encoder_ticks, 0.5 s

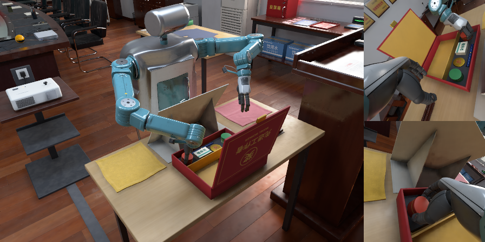R joints 89 31 -96 71 121 -89 -94, 464 -174 63, -12 -13 -98, -69 72 -1, 45, tips 16 12 125, 21 72 125, 4 73 125. L joints 105 56 -91 124 72 -61 39, 480 156 203, 0 0 -100, -82 57 0, 57, tips 15 -11 124, 21 -82 125, 4 -83 125. Torso joints 258. Base. Camera 1229 -755 854, -68 50 -53, 61 79 -5
3060,2395,955,2853,3421,1040,979,45,16,12,125,21,72,125,4,73,125,3237,2686,1011,3459,2862,1358,2488,57,15,-11,124,21,-82,125,4,-83,125,258,0,0,2048

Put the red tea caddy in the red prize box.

3042,2467,983,2949,3401,1118,951,31,16,24,124,21,65,124,4,69,124,3237,2686,1011,3459,2862,1359,2487,57,15,-11,124,21,-82,125,4,-83,125,258,0,0,2048
